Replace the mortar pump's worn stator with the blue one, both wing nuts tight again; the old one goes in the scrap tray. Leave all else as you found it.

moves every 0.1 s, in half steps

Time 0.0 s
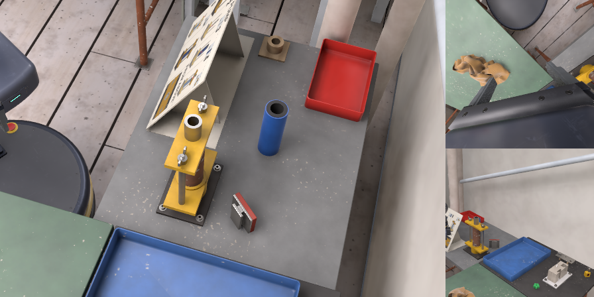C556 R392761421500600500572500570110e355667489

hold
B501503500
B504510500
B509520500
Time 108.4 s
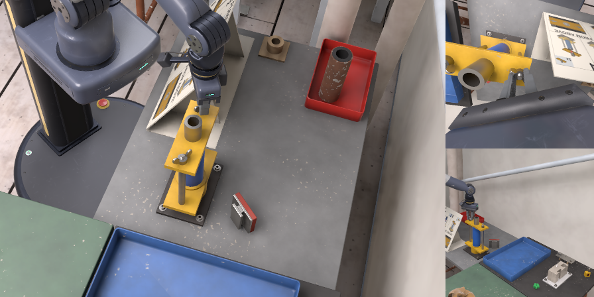C556 R505773458500600500480500598019e450671508

R498498500500498500514
hold
hold
R500500500
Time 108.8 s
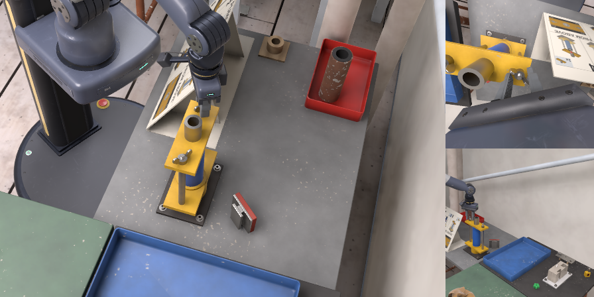C556 R505772458500600500479500598033e450671508

R500488500
R498458500
R498424500500500500540
R500394498500500500540
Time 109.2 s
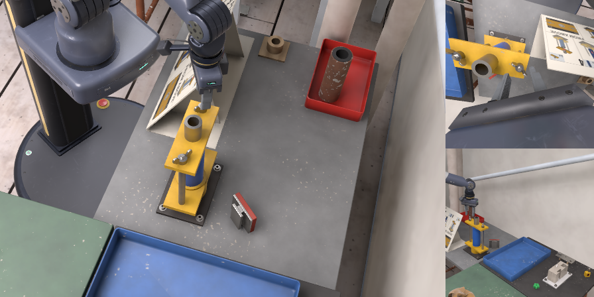C556 R505761458500600500479500598047e447670511

R500384498500500500538
R498404500
R498436500
R498472500
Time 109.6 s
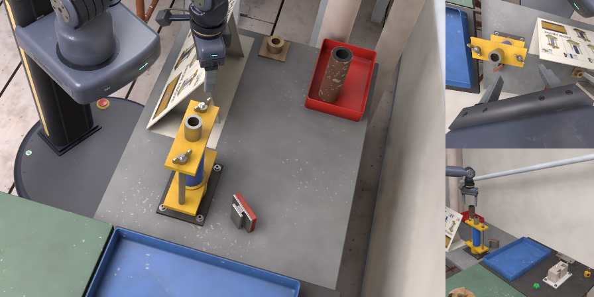C556 R505743458500600499479501598080e443669515

hold
hold
hold
hold
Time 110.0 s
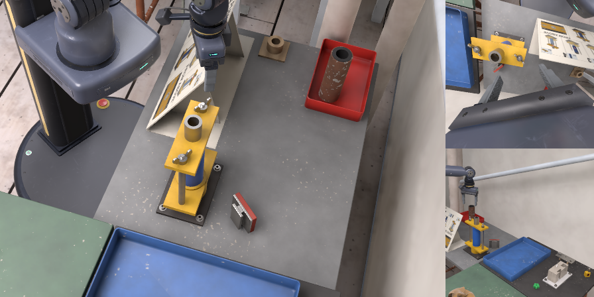C556 R505743458500600500479500598080e443669515

hold
hold
hold
hold
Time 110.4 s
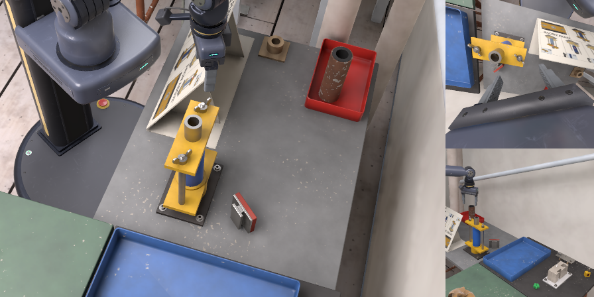C556 R505743458500600500479500598080e443669515

done
